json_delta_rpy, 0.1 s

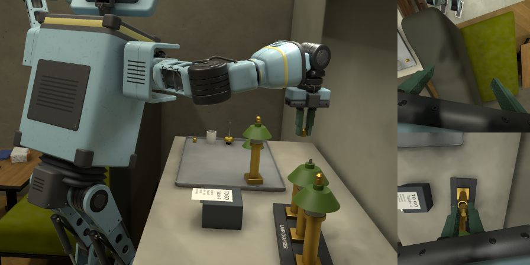R 128 -706 1081, 0 1 -100, 67 -75 0, 17. L 353 249 1212, 0 0 -100, 0 100 0, 110. Base. Camera -955 -1035 1382, 81 51 -28, 54 -84 4

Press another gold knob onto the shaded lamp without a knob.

{"right": {"position": {"x": -20.4, "y": -9.9, "z": 0.6}, "rotation": {"roll": 0.1, "pitch": 0.0, "yaw": -2.2}, "grip": 0.00}}
